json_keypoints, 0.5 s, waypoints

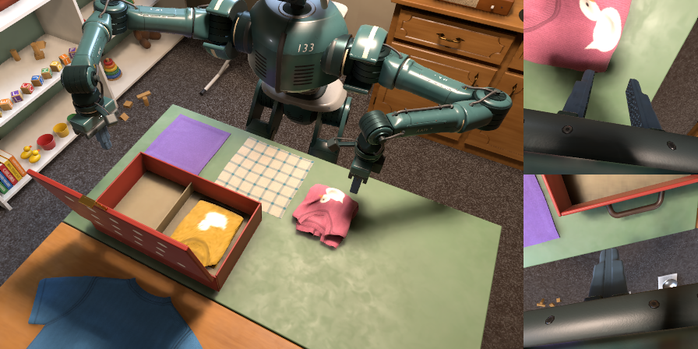R 504 -358 152, 6 1 -100, 100 -6 6, 0. L 320 293 90, 0 -2 -100, -100 2 0, 40. Base. Camera 995 317 946, -56 -25 -79, -39 92 -1
{"right": {"points": [496.4, -359.0, 271.6, 493.6, -357.4, 151.2, 513.5, -358.7, 152.4]}, "left": {"points": [320.2, 295.4, 210.4, 290.0, 293.5, 90.4, 350.1, 292.2, 90.4]}, "base": [0.0, 0.0, 0.000]}

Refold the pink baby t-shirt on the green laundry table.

{"right": {"points": [496.4, -358.9, 271.7, 493.4, -357.3, 151.3, 513.6, -358.6, 152.5]}, "left": {"points": [377.9, 356.0, 229.8, 348.7, 339.4, 111.1, 405.8, 338.2, 111.0]}, "base": [0.0, 0.2, 0.000]}
